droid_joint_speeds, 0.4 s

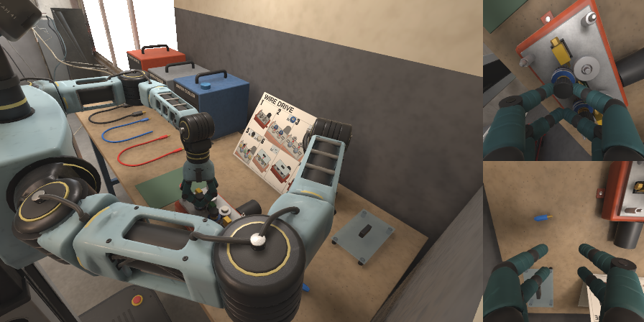R joints 107 64 -102 91 -83 93 114, 498 -364 1001, 0 1 -100, -3 100 1, 40, tips 19 -28 131, 19 28 131, -19 28 131, -19 -28 131. L joints 90 2 -92 93 -86 81 58, 356 -114 940, -8 -12 -99, 85 -53 0, 18, tips 19 17 130, 19 -17 130, -19 -5 126, -19 5 126. Torso joints 682. Base. Camera 92 -562 1456, 55 60 -58, 76 -65 6

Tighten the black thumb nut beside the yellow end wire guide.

[0.00, 0.00, 0.00, 0.00, 0.00, 0.00, 0.00, 0.64, 0.000, 0.000, 0.000, 0.000, 0.000, 0.000, 0.000, 0.000, 0.000, 0.000, 0.000, 0.000, -0.02, -0.04, 0.02, -0.05, 0.06, 0.11, -0.78, 0.97, 0.000, 0.000, 0.000, 0.000, 0.000, 0.000, 0.000, 0.000, 0.000, 0.000, 0.000, 0.000, 0.000, 0.000, 0.000, 0.000]
